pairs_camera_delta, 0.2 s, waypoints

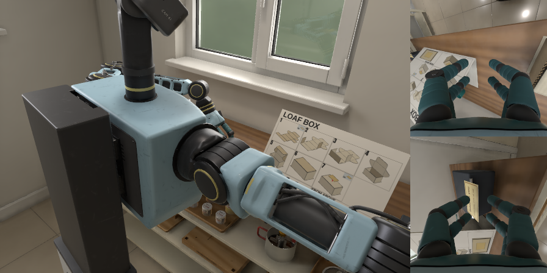R 539 299 789, 51 21 83, -39 92 1, 29, tips 19 -22 131, 19 23 131, -19 22 131, -19 -23 131. L 65 36 1123, 39 91 16, -57 11 82, 34, tips 18 25 131, 19 -25 131, -19 -25 132, -19 26 131. Base. Camera 718, 2 -87 -48

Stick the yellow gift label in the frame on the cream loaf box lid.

R: position x=+0 y=-1 z=+2 grip=-1 thumb thumb_x=+0 thumb_y=+0 thumb_z=+0 index index_x=+0 index_y=+0 index_z=+0 middle middle_x=+0 middle_y=+0 middle_z=+0 ring ring_x=+0 ring_y=+1 ring_z=+0 | L: position x=+0 y=+0 z=+0 rotation rx=+0.2 ry=-0.5 rz=+0.0 grip=+1 index index_x=+0 index_y=+0 index_z=+0 middle middle_x=+0 middle_y=+0 middle_z=+0 ring ring_x=+0 ring_y=+0 ring_z=+0 | base forward=+0 left=-1 turn_left=+0.0
